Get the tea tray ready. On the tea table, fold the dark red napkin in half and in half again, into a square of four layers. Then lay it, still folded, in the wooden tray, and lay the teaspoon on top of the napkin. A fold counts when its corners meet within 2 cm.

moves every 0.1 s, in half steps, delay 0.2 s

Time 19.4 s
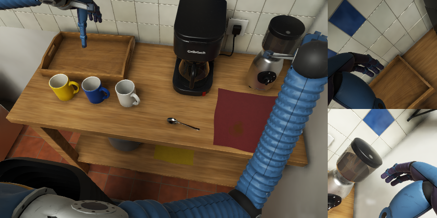C556 R601633385521593531552463577116t515473639i523611642m506611642r489612637e554694287 L432627420500600500482500402116t515527639i523389642m506389642r490388637e305597405

hold
hold
R498494498e488508514
Re470516538
Re457522556
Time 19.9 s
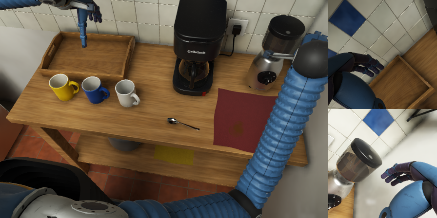C556 R601633385521593531552463577116t515473639i523611642m506611642r489612637e554694287 L432627420500600500482500402116t515527639i523389642m506389642r490388637e305597405

Re453522562
R496496498e453518562
Re466510542
hold
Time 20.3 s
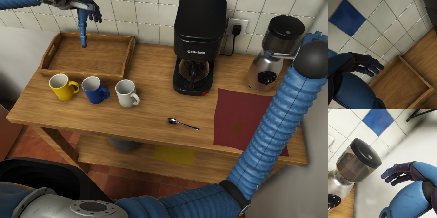C556 R601633385521593531552463576116t515473639i523611642m506611642r489612637e547697297 L432627420500600500482500402116t515527639i523389642m506389642r490388637e305597405

hold
hold
hold
hold
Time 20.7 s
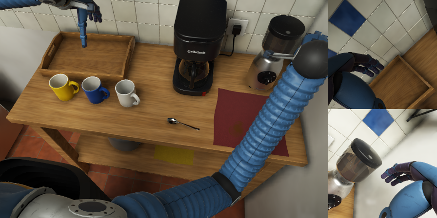C556 R601633385521593531552463576116t515473639i523611642m506611642r489612637e543698302 L432627420500600500482500402116t515527639i523389642m506389642r490388637e305597405

R490510494
R482528490498502500500
R472552482496504502500
R464570476494506504500
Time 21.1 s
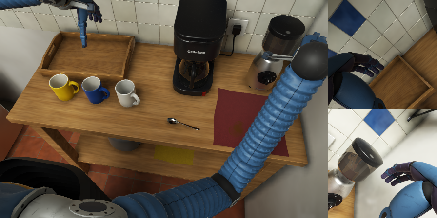C556 R600635384521593531553463577116t515473639i523611642m506611642r489612637e543699302 L432627420500600500482500402116t515527639i523389642m506389642r490388637e305597405

R460582472492506506500
R460584472492506506500
R458584474492506506500
R458586474492508506500e438552459
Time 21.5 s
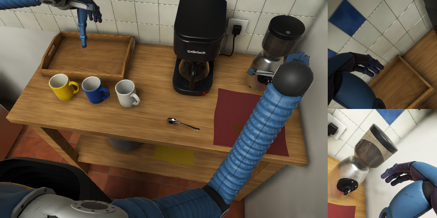C556 R593651379519595526557468576116t515473639i523611642m506611642r489612637e534709295 L432627420500600500482500402116t515527639i523389642m506389642r490388637e305597405

R462584476492508506500
R466586478490508508500
R472584482486508512500
R476584486484510514500
